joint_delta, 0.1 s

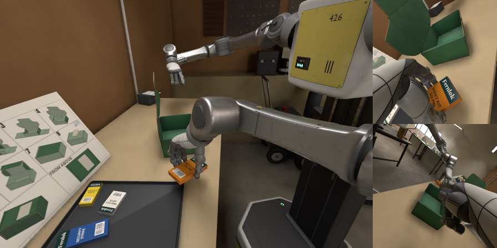R joints 30 77 -37 77 -46 81 84, 525 -415 1022, -1 24 -97, 0 97 24, 0, tips 30 105 101, 29 155 105, 5 37 83, -10 34 77. L joints 51 55 -69 119 56 -48 16, 567 100 915, 0 0 -100, -47 88 0, 54, tips 13 -15 134, 25 -85 135, 7 -85 135, -11 -85 131. Torso joints 785. Camera 636 527 1263, -14 -89 -43, -98 17 -4

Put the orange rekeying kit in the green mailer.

R500500500499500500500501t500500500i500500500m500500501r500500500 L512497497498519500482485t500489499i500506499m500502499r500503499
